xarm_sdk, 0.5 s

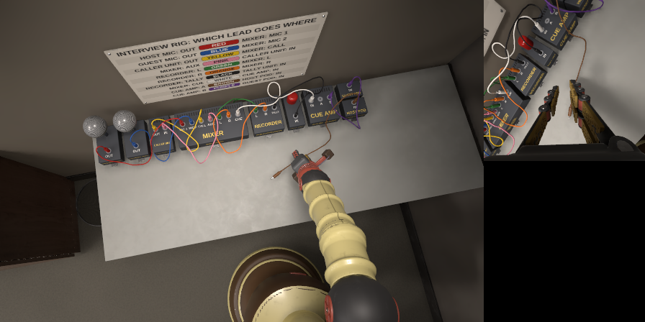R 608 52 133, 47 4 -88, -54 -78 -32, 24. Base. Camera 327 219 1294, 21 3 -98, 11 -99 -1
arm.set_servo_cartesian([607.9, 51.7, 132.9, -160.0, -20.2, -41.8])
arm.set_gripper_position(157)
base.move(0.0, 0.0, 0.0)

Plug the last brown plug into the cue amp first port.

arm.set_servo_cartesian([590.9, 72.6, 132.6, -164.1, -14.9, -40.1])
base.move(0.0, 0.1, 0.0)
